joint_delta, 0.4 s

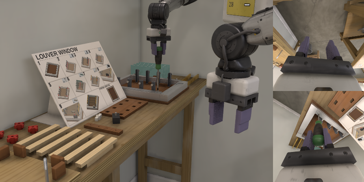R joints 44 83 -69 140 68 -79 136, 290 -352 231, -1 0 -100, 98 21 -1, 29. L joints 32 92 -67 137 64 -66 86, 266 401 200, 0 1 -100, -57 82 0, 52. Torso joints 589. Base. Camera 527 1003 453, -10 -95 -28, -99 10 0

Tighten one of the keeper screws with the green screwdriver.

R503499503501505495474472 B500500500
